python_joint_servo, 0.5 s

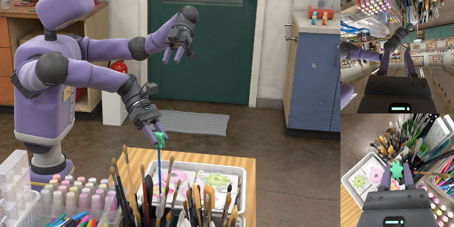R joints -44 130 42 117 -128 79 108, 443 -279 320, 61 -52 -60, -63 -78 4, 25. L joints 93 9 -29 53 -83 106 114, 431 -7 454, -17 -79 -58, 91 -36 22, 31. Torso joints 330. Camera 645 -1399 871, -14 91 -39, 99 16 2
right.servo_j([-0.763, 2.273, 0.732, 2.041, -2.228, 1.375, 1.892])
right.gripper.move(0.025)
left.servo_j([1.624, 0.160, -0.506, 0.925, -1.442, 1.851, 1.996])
left.gripper.move(0.031)
torso.move(0.330)

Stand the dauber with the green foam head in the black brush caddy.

right.servo_j([-0.941, 2.313, 0.677, 2.002, -2.374, 1.312, 2.033])
right.gripper.move(0.023)
